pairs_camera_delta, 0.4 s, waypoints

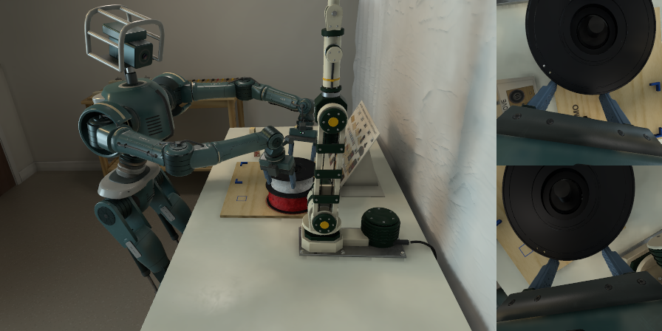R 117 60 1341, 21 71 67, 89 15 -43, 80. L 209 -23 1497, -9 99 14, -88 -15 45, 80. Base. Camera 786, -6 -90 -44

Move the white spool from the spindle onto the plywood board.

R: position x=+0 y=-27 z=-9 rotation rx=+0.4 ry=+0.2 rz=-0.2 grip=-1 | L: position x=-5 y=-24 z=-15 rotation rx=-0.3 ry=+0.2 rz=+0.3 grip=-1
